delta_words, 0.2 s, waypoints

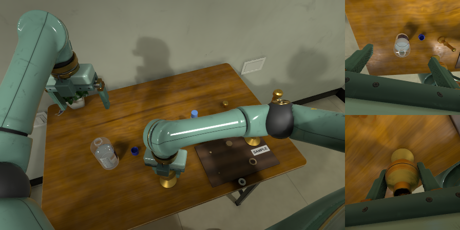R -30 606 246, 0 100 1, 98 0 -19, 57. L -250 416 363, 0 100 0, 100 0 2, 110. Camera 678, -2 79 61, 100 2 0

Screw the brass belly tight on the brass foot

R right 1 down 4 cw 6 close 10 L away 1
